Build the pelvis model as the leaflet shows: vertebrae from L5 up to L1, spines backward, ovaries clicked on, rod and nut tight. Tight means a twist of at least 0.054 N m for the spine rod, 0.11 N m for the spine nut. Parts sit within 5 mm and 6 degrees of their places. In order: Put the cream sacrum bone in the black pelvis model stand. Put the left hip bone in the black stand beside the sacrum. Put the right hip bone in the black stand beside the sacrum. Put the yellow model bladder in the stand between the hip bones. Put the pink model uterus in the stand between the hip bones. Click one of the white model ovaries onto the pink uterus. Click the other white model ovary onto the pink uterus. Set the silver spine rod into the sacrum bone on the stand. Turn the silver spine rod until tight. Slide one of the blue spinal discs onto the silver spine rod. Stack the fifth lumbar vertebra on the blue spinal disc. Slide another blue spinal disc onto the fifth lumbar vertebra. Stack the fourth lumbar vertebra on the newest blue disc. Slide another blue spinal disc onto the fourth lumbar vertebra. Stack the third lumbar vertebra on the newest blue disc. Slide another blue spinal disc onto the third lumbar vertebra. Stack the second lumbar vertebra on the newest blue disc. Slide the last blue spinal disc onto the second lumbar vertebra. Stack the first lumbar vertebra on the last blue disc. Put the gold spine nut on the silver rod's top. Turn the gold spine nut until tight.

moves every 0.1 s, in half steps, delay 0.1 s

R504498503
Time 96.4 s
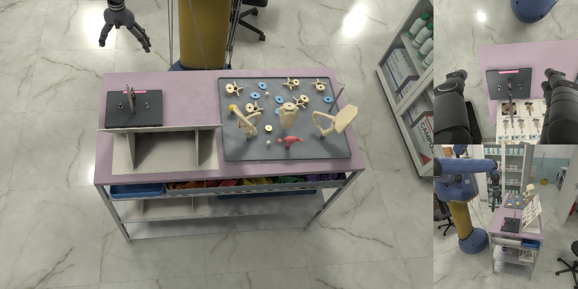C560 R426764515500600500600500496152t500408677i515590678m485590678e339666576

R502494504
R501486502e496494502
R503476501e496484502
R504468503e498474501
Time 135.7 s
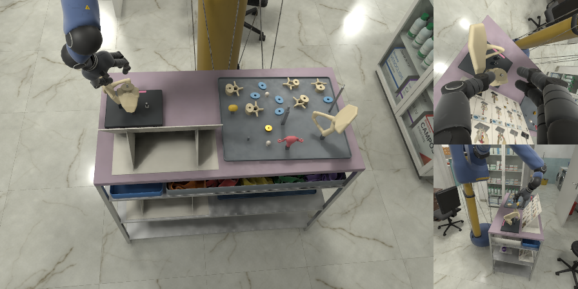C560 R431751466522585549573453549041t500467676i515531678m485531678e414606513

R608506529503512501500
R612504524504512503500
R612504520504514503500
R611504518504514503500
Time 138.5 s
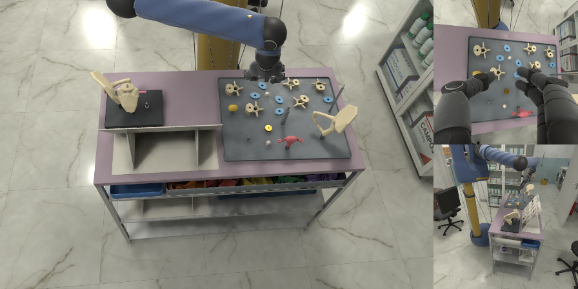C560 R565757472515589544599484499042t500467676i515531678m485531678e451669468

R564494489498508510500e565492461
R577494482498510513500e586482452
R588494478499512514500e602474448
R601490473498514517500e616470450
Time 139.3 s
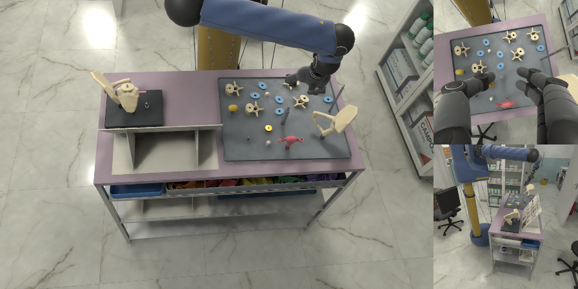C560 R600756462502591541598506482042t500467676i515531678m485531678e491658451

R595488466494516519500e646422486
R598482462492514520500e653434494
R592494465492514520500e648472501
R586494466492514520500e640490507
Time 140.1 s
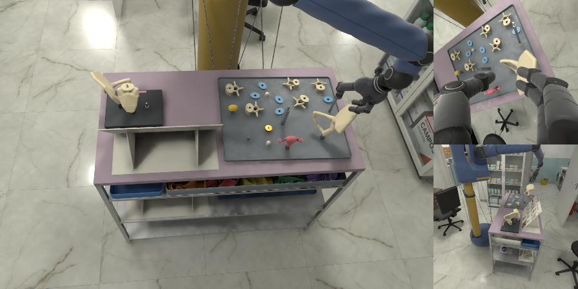C560 R639754444481592536586533460042t500467676i515531678m485531678e560636453

R558504474491512518500e642486549
R553512476491512518500e646498558
R541516483491510518500e630512558
R522518495493508513500e584518539
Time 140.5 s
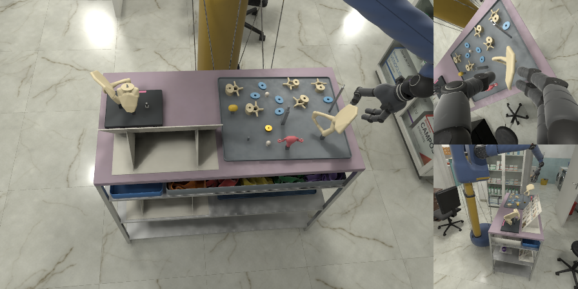C560 R651756438472590533576542451042t500467676i515531678m485531678e588634464

R505518502495506507500e543518520
R496510505
hold
hold
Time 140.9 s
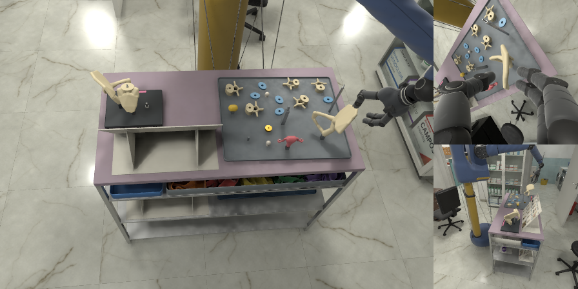C560 R651759438470590532574543448042t500467676i515531678m485531678e592635466

hold
hold
hold
hold
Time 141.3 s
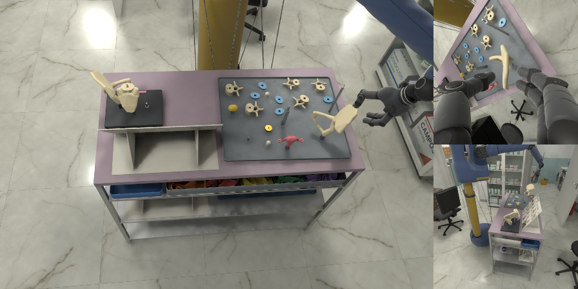C560 R652759438470590532574543448042t500467676i515531678m485531678e592635466

R497500504
hold
R498498505
hold
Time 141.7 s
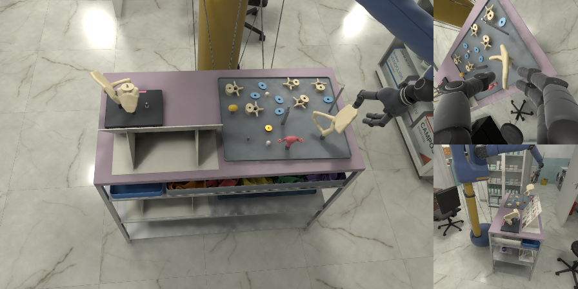C560 R652759438470590532574543448042t500467676i515531678m485531678e592635466

hold
R498504508
R494514510e509508504
R488532515e503508501
R483548523499498498500e492518493
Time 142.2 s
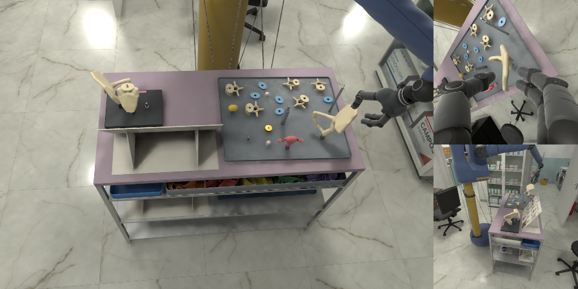C560 R650763439470590532574543448042t500467676i515531678m485531678e591635466

R481552524
R482544521
R488530515
R492518511
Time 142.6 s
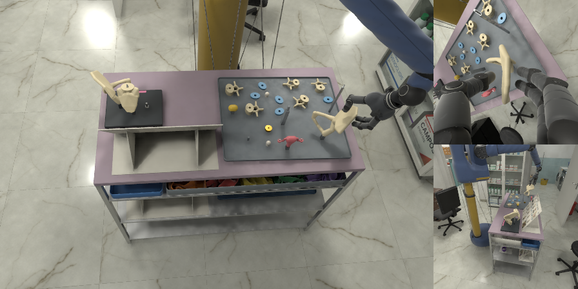C560 R647773443471590532574542449042t500467676i515531678m485531678e587639463

R495508507
hold
hold
Rt500502500i500497500m500497500
Rt500504500i500495500m500495500
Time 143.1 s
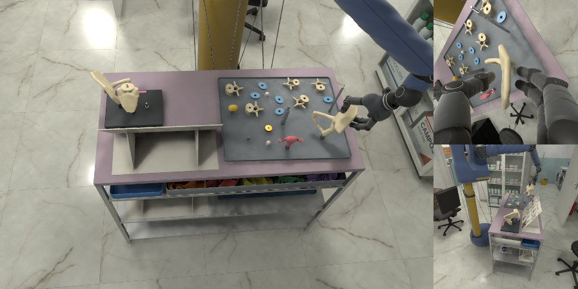C560 R646775443471590532575542448042t500467676i515531678m485531678e586640463

Ri500495500m500495500
Rt500504501i500495500m500495500
Rt500504501i500495500m500495500
Rt500505500i500495500m500495500
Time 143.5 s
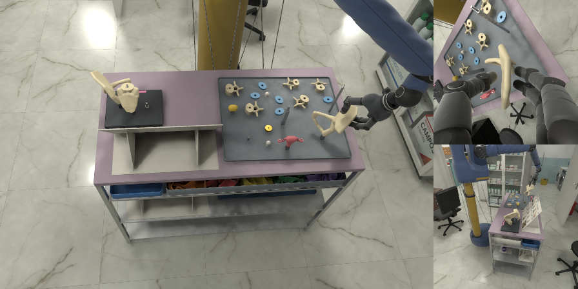C560 R646775443471590532575542448031t500472677i515526678m485526678e586640463

Rt500506500i500495500m500495500
Rt500506500i500495500m500495500
Rt500505500i500495500m500495500
Rt500506500i500495500m500495500
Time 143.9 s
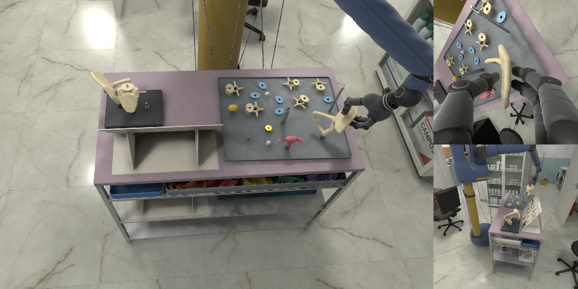C560 R646775443471590532575542448018t500479677i515520678m485520678e586640463

Rt500506500i500495500m500495500
Rt500505500i500495500m500494500
Rt500502499i500498499m500498499
Rt500510496i500492497m500492497
R500498504t500518491i500487494m500487494
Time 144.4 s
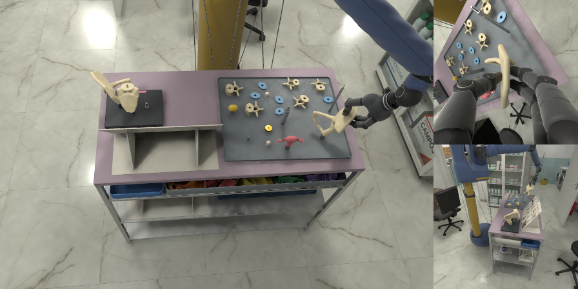C560 R646775443471590532575542448010t500483677i515515678m485516678e586640463

Rt500522489i500484493m500484493
Rm500484493
Ri500484493m500483493
hold
R499494503
hold
R499494503
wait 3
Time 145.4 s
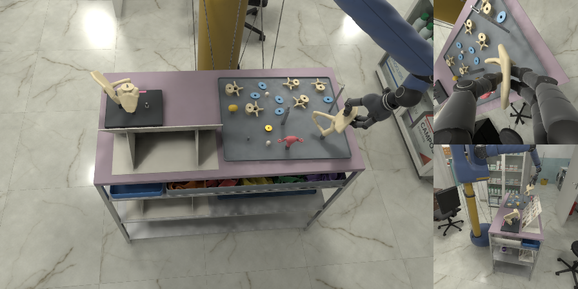C560 R646775443471590532575542448008t500485676i515515678m485515678e586640462

R498486505
R496476505499500498500
R493468504500500496500
R493460504
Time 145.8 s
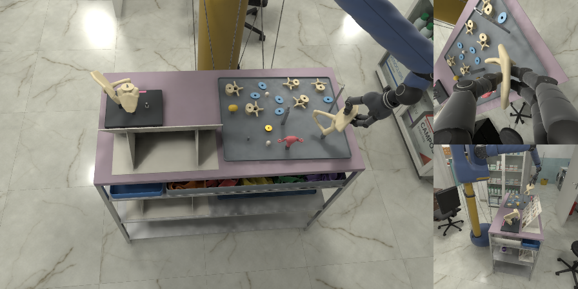C560 R646771443472591531575541448008t500485676i515515678m485515678e582637461

R496460505
R498468505
R501482506
hold
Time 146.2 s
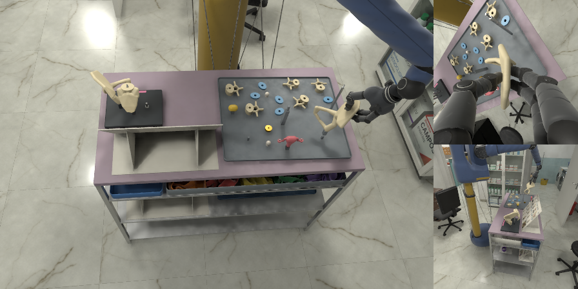C560 R645765444473591532575540448008t500485676i515515678m485515678e580633461

hold
hold
R493494513499502498500
R485490526498502496500e467492488
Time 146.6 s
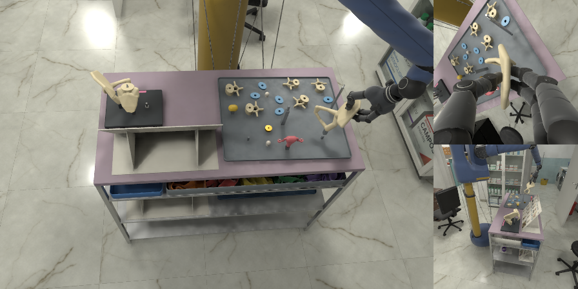C560 R645765444473591532575540448008t500485676i515515678m485515678e579633460

R465492546498500492500e426484476
R448496564498500488500e396490467
R433496574497502486500e375498464
R426494578499502485500e369502470
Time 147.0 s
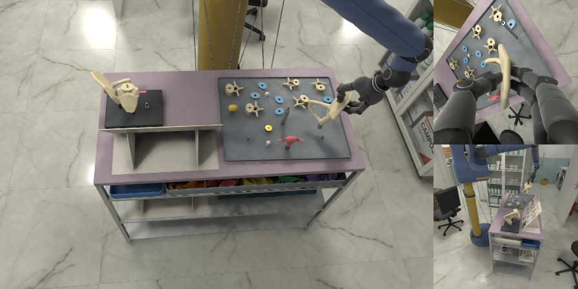C560 R634765456481594529578533447008t500485676i515515678m485515678e557629453

R420494576500502487500e371502478
R415494574500502487500e372506484
R412492569499502489500e374510490
R409492567499502489500e374508497
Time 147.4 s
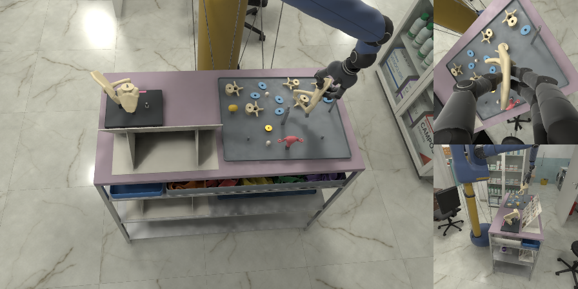C560 R617764471490596527580524445008t500485676i515515678m485515678e529629449

R408492562500500491500e378512501
R409492559501500493500e383512505
R406492554501502493500e378514513
R403494551501500493500e374516519
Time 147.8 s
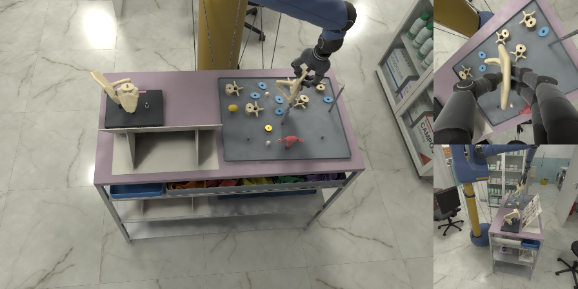C560 R597763482498597526581517444008t500485676i515515678m485515678e502631451

R398494547502500495500e375518525
R398492543500500496500e376518532
R397494541500500496500e374524540
R396492539
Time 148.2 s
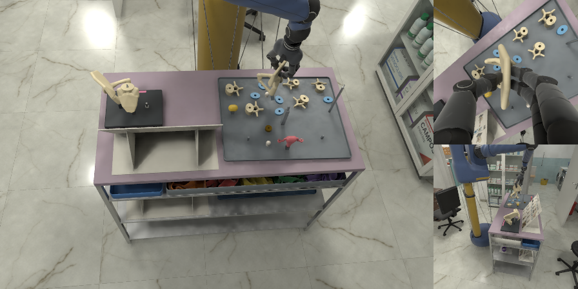C560 R574762491503597526582513444008t500485676i515515678m485515678e474635457

R395490537500500500500
R396490535500500500500
R398492529
R399494522501498502500
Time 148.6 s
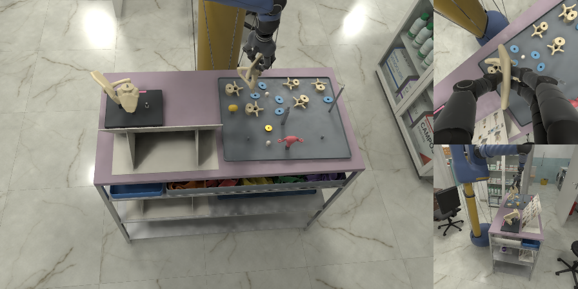C560 R551761498504597525582511444008t500485676i515515678m485515678e446644470

R402494516
R404494515
R429496511
R461496507
